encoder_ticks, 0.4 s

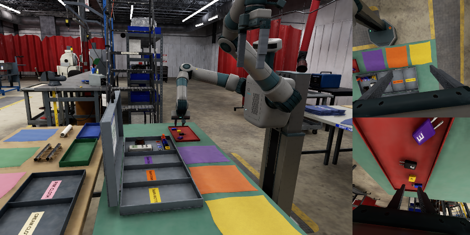R joints 106 29 -131 114 -92 97 -3, 515 -316 63, -9 -70 -71, 99 -12 0, 42. L joints 130 -6 74 75 53 114 96, 459 562 526, 0 0 -100, 0 100 0, 128. Torso joints 658. Base. Camera 862 1320 537, -19 -95 -24, -98 19 2
3255,2378,553,3340,1000,3153,2011,42,3529,1982,2891,2907,2649,3343,3140,128,658,0,0,2048

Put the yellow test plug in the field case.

3229,2368,545,3333,980,3144,2031,35,3529,1982,2891,2906,2649,3343,3140,128,658,0,0,2048
